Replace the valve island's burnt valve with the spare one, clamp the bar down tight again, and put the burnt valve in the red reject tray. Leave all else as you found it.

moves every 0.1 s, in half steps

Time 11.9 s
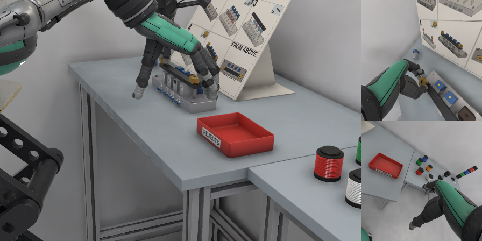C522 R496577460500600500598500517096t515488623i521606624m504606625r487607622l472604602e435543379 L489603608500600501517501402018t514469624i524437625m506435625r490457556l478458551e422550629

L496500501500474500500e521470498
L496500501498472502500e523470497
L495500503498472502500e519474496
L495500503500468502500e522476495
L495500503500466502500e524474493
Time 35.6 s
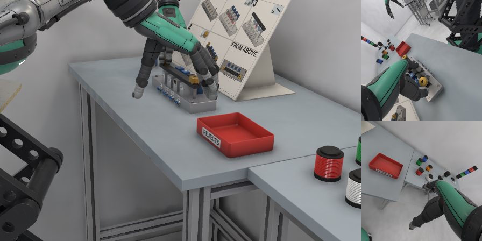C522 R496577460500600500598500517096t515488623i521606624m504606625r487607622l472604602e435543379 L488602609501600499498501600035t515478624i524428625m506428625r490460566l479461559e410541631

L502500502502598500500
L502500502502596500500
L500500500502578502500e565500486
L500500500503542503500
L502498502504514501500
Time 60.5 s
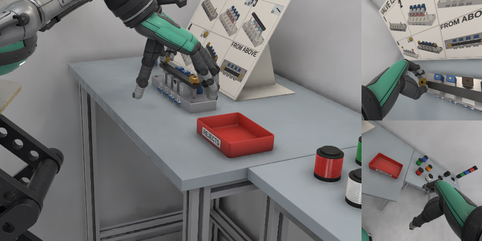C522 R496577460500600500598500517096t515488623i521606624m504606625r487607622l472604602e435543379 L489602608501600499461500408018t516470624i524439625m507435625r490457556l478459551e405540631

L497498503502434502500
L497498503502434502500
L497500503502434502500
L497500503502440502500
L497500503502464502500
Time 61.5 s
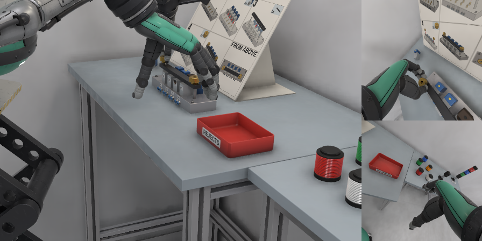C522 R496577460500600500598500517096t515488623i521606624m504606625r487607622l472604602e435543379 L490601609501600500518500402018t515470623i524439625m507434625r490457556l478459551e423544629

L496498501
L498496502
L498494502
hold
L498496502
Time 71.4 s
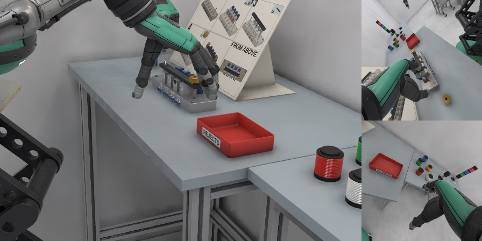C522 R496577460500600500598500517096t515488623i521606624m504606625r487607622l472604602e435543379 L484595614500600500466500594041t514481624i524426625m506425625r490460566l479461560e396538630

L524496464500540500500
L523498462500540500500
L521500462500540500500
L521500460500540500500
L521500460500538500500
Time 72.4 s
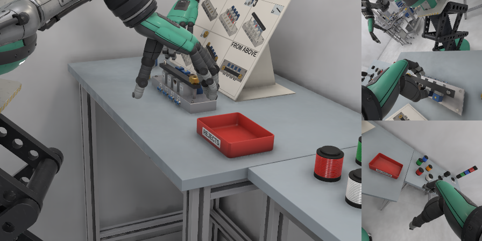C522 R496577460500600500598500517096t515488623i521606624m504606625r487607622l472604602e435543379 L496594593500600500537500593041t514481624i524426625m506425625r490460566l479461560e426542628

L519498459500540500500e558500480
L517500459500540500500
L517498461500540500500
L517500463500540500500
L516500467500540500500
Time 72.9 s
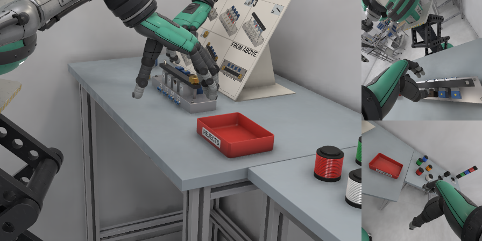C522 R496577460500600500598500517096t515488623i521606624m504606625r487607622l472604602e435543379 L501594583500600500568500573041t514481624i524426625m506425625r490460566l479461560e441543622

L515500469500540500500
L515500471500540500500
L512500472500538500500
L510502474500540500500e535496473
L512504476500540498500e535494473
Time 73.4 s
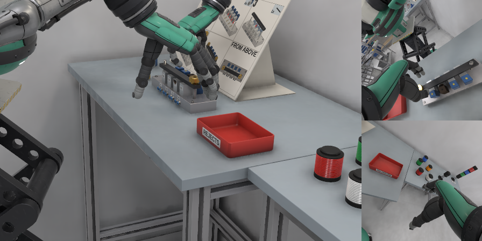C522 R496577460500600500598500517096t515488623i521606624m504606625r487607622l472604602e435543379 L504595576500600500590500544041t514481624i524426625m506425625r490460566l479461560e452544615

L511504478500540498500
L509506479500540500500e531494472
L508504481500540500500e529480472
L508504483500540500500e526470473
L505504485500540500500e524468475
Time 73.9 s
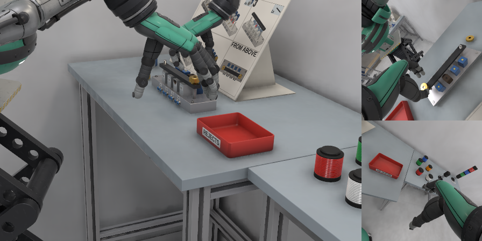C522 R496577460500600500598500517096t515488623i521606624m504606625r487607622l472604602e435543379 L507596571500600499600500509041t514481624i524426625m506425625r490460566l479461560e460540608

L505504487502540500500e522472474
L507502487500540500500e517476477
L505504487500540500500e515478479
L505504489500540500500e512486482
L504502491500536498500e515486481
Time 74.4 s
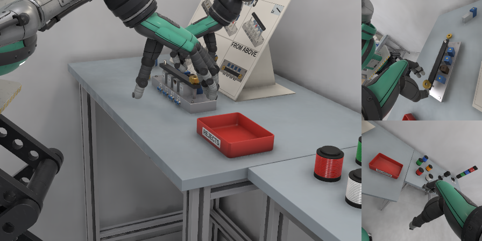C522 R496577460500600500598500517096t515488623i521606624m504606625r487607622l472604602e435544379 L508597568500600500596500473041t514481624i524426625m506425625r490460566l479461560e465534602

L502510492500522500500e507488487
L501516496e507490489
L500520500500502500500
L500520500
L498518500
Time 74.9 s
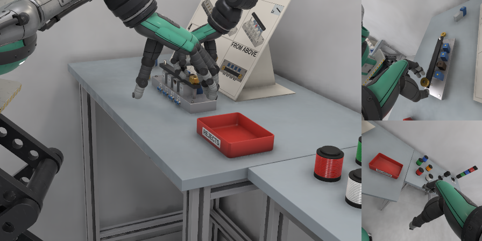C522 R496577460500600500598500517096t515488623i521606624m504606625r487607622l472604602e435543379 L508602567500600500594500466041t514481624i524426625m506425625r490460566l479461560e466533600

L500512500
L500506500
hold
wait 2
Lt501495500i500504500m500505500
hold
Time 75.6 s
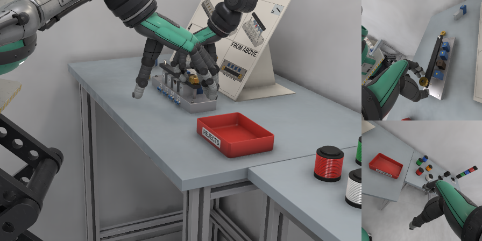C522 R496577460500600500598500517096t515488623i521606624m504606625r487607622l472604602e435543379 L509603567500600500594500466039t515480624i524426625m506426625r490460566l479461560e466534600

Lm500505500
Lt500496500i500504500m500505500
Lm500505500
Lt500497500i500504500m500505500
Lt500497500i500504500m500505500
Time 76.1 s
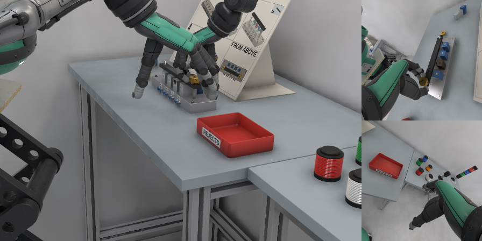C522 R496577460500600500598500517096t515488623i521606624m504606625r487607622l472604602e435543379 L508603567500600500594500466025t515473624i524433625m506434626r490460566l479461560e466534600

Lt500496500m501500499
L500500500i500499500m501500499
Lt500494498i499502499m500505498
Lt502480494i498510497m499513496r500499498l500500498
Lt503468486i498518494m499519492r500500497
L500500500500492500500t504465484i498519494m499520491l501500497
L500500500500476500500t504465484r500500497
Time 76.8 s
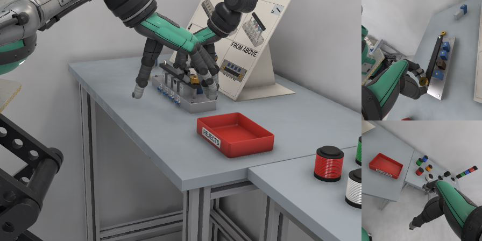C522 R496577460500600500598500517096t515488623i521606624m504606625r487607622l472604602e435543379 L508603567500600500595500468019t515470624i525436625m506436625r490460563l479461558e466534600

L500498502500464500500t505465484r500500497l501499498
L500498502500462500500l500500498
L500500502500456500500r500500497l500500498
L500500502500448500500e488502516
L500498502500440500500r500499497l500499498
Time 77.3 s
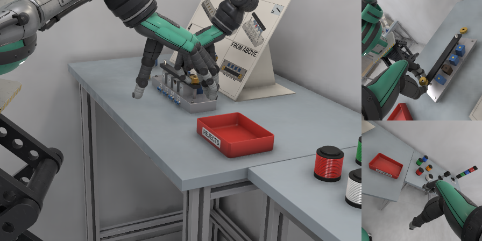C522 R496577460500600500598500517096t515488623i521606624m504606625r487607622l472604602e435543379 L509603567500600500600500505019t514470624i525436625m506437625r490460559l479460554e464536603

L500498502500438500500
L500500502500438498500
L498500502500438498500t506465484r500499498l500499498e470498532
L498500502498438500500
L498500502498438500500
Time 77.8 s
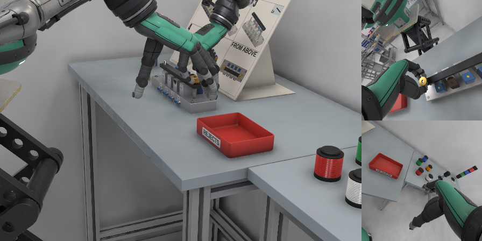C522 R496577460500600500598500517096t515488623i521606624m504606625r487607622l472604602e435543379 L509603567500600500582500557019t515470624i525436625m505437625r490459557l478459552e458536610

L498500502500438500500r500498499
L498498502500438500500
L498498502500438500500e453498537
L498498500498438500500i496518494
L498498500498438498500
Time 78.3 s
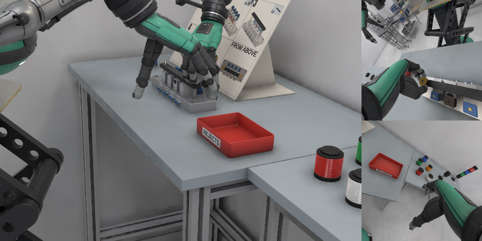C522 R496577460500600500598500517096t515488623i521606624m504606625r487607622l472604602e435543379 L508603567499600500539500592019t515470624i524436625m505437625r490457556l478458551e447537619

L498498500500438498500
L498500500500438500500
L498500500500438500500e449498526
L498498500500438500500
L498498500500438498500
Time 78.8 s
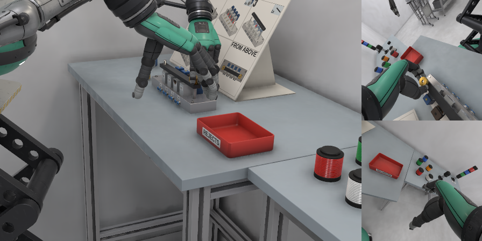C522 R496577460500600500598500517096t515488623i521606624m504606625r487607622l472604602e435543379 L508603567499600500483500599019t516470624i523435625m505437625r490457556l478458551e434538626

L498498500500438498500
L498498500500438498500
L498498500500438500500
L498498498500438500500t503465483i498519492m500517492r499500500
L498498498500438500500
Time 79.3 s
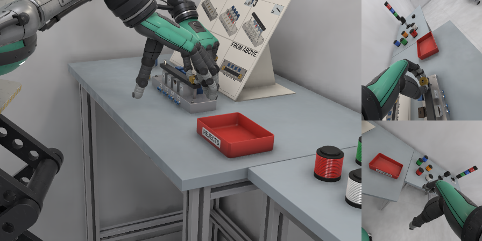C522 R496577460500600500598500517096t515488623i521606624m504606625r487607622l472604602e435543379 L508603567499600500433499574019t516470624i524435625m505437625r490457556l478458551e423539629

L498498498500438498500
L498498498500438498500
L498498498500438500500
L498498498500438500500
L500498498502438500500e523488497
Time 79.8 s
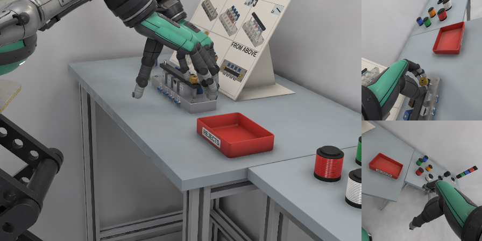C522 R496577460500600500598500517096t515488623i521606624m504606625r487607622l472604602e435543379 L508603567500600499404500528019t514470624i525436625m506437625r490457556l478458551e421540629

L500498498502438500500
L500498498502436500500
L500498498502436500500t507464483i496517493
L500498498502438500500
L500498498502438500500
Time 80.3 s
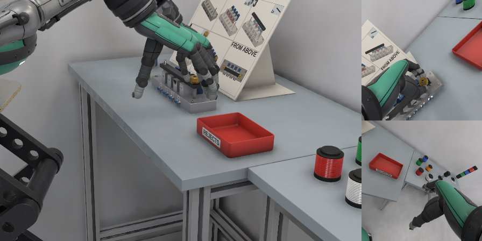C522 R496577460500600500598500517096t515488623i521606624m504606625r487607622l472604602e435543379 L508603567500600499404500472019t515470624i524436625m506437625r490457556l478458551e432537626

L500498498502438500500e564482471
L500498498502438500500
L502498498502438500500
L502498498502438502500
L502498498502438502500
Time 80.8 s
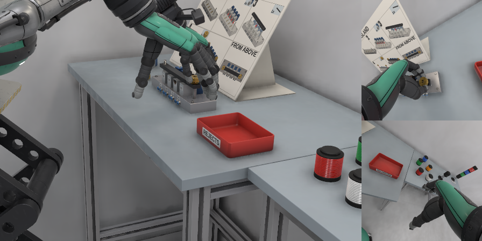C522 R496577460500600500598500517096t515488623i521606624m504606625r487607622l472604602e435544379 L508603567500600499434500425019t515470624i523436625m506437625r490457556l478458551e447535619

L502498498502436500500e551494462
L502498498502436500500
L502498498502438500500
L502496498500438502500
L502498500500438502500e532494466
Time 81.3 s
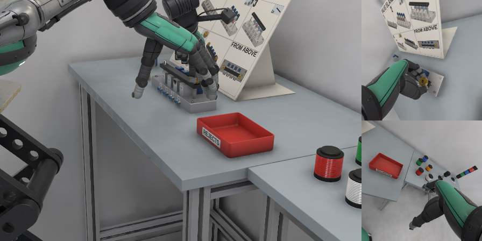C522 R496577460500600500598500517096t515488623i521606624m504606625r487607622l472604602e435544379 L508603567500600500484500401019t515470624i523435625m506437625r490457556l478458551e458536610

L502498500500438502500e531474462
L502496500502450500500e523470468
hold
hold
hold
Lt504472489i498514496m500513495
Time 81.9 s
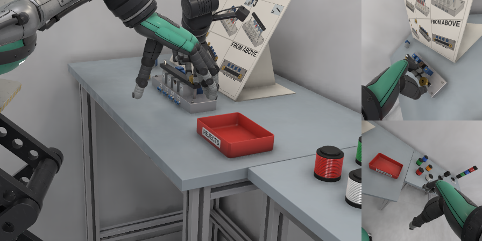C522 R496577460500600500598500517096t515488623i521606624m504606625r487607622l472604602e435543379 L508603567500600500517500402019t515470624i523435625m506437625r490457556l478458551e462532604

Lt501490498i499505499m500505499
Lt500501500i500499500m500499500
Lt500501500i500499500
Lt500501499i500498499m500498499
Lt500501500i500498500m500498500
Lt500505500i500494500m500494500r500501501l500501501
Lt500506500m501493500r500501502l500501504
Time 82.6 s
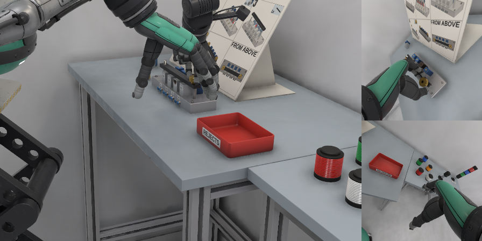C522 R496577460500600500598500517096t515488623i521606624m504606625r487607622l472604602e435543379 L508603567500600500517500402027t515475624i523432625m505433625r490457556l478459551e462531604

Lt500504500m501495500r500502506l500501503
Li500500501r500501504l501501505
L500500500500506500500r501503504l501501504
L500500500500538500500t500499500r500502503l501501504
L498500500500572500500r500501503e470488532
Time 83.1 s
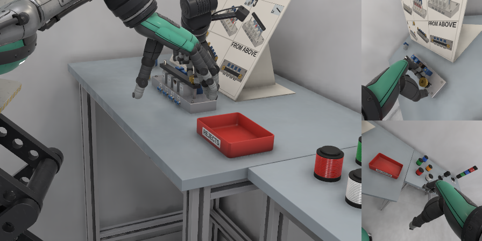C522 R496577460500600500598500517096t515488623i521606624m504606625r487607622l472604602e435543379 L509603567500600500507500400035t515479624i523429626m506428625r490461562l478461558e461531606

L498498500500592500500r500500502
L498498500500596500500e446492551
L498498502500596500500r500499502l500500501
L498500502500596500500e423506559
L498500500500596500500
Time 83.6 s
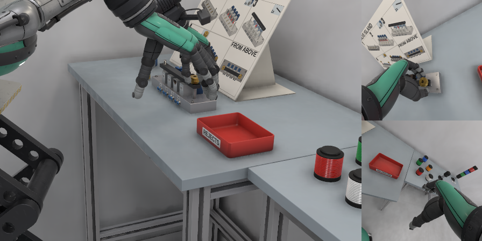C522 R496577460500600500598500517096t515488623i521606624m504606625r487607622l472604602e435544379 L508603567499600500429500429034t515478624i523429626m506428625r490460565l478461560e446530618

L498500500498596500500
L500500502498596500500
L500498502498596498500
L500500502498594500500
L500500502498592500500
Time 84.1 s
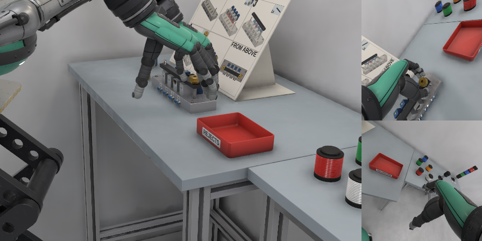C522 R496577460500600500598500517096t515488623i521606624m504606625r487607622l472604602e435543379 L508603567499600501400499509034t515478624i523429626m506428625r490460566l478461560e425537629

L502498502498588500500
L502498502498584500500
L503500503498584502500
L503500503498584502500
L503498503496584501500
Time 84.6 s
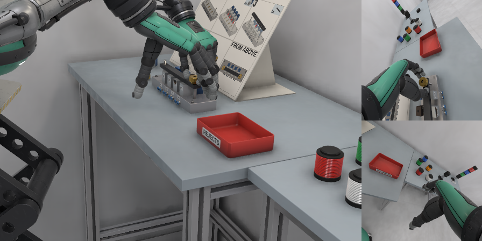C522 R496577460500600500598500517096t515488623i521606624m504606625r487607622l472604602e435543379 L508603567500600502435499576034t515478624i523429626m506428625r490460566l478461560e424538629

L502498500498590502500
L500498498498594500500
L500498498498596500500
L502500500498596502500
L502500498500598502500e582492453
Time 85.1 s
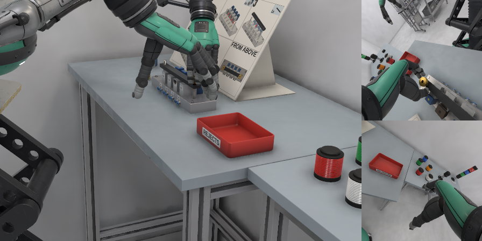C522 R496577460500600500598500517096t515488623i521606624m504606625r487607622l472604602e435543379 L508603567501600500513500599034t515478624i523429626m506428625r490460566l478461560e440537623

L500500498500598502500
L500498498502596502500
L500500500502596500500e568496443
L500500500502596500500e560486444
L500498500502596500500
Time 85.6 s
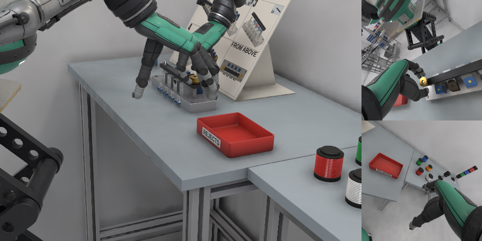C522 R496577460500600500598500517096t515488623i521606624m504606625r487607622l472604602e435543379 L508603567501600499585500553034t515478624i523429626m506428625r490460566l478461560e458535609

L500498500502598500500e541492452
L500498498502598500500
L500498500504596501500e527482461
L500500500502582500500
L500498500502546498500
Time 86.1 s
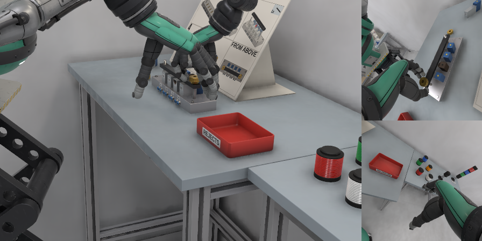C522 R496577460500600500598500517096t515488623i521606624m504606625r487607622l472604602e435543379 L508603567500600499596500472034t515478624i523429626m506428625r490460566l478461560e466532600

hold
L500498500502502500500
Lt500497501i500506500m500505500
L500500500500500500500t500496501
Lt500496500i500507499m500505500
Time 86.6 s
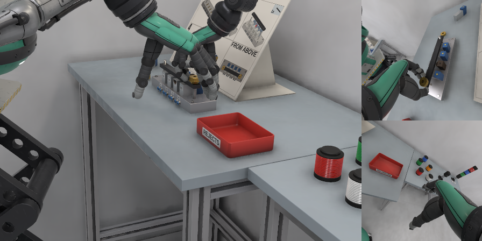C522 R496577460500600500598500517096t515488623i521606624m504606625r487607622l472604602e435543379 L508603567500600500594500466029t515476625i523433626m506431625r490460566l478461560e466532599

Lt500494500i500507500m500505500
Lt500494500i500502500m500505500
Lt500498500m500505500
Lt501496499i500505499m500502499
Lt501488496i499510497m500505497r500500498l501500498
Lt502481494i498513496m499508496r500500497
Lt502480494m499509496l501499497
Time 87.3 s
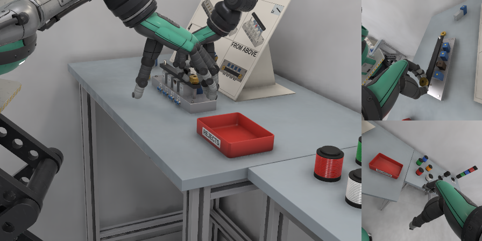C522 R496577460500600500598500517096t515488623i521606624m504606625r487607622l472604602e435543379 L508603567500600500594500466021t515472624i524436626m506436625r490460564l479461558e466532600

L500498498500490500500t502480494i498513496m499510497r500500497
L500498498500466500500t502480494r500500497l501500497
L500498500500444500500t502479493m500510496l500500498
L502498500500436500500i498514496r500500497l500500498e488508518
L500498500500434500500l500500498
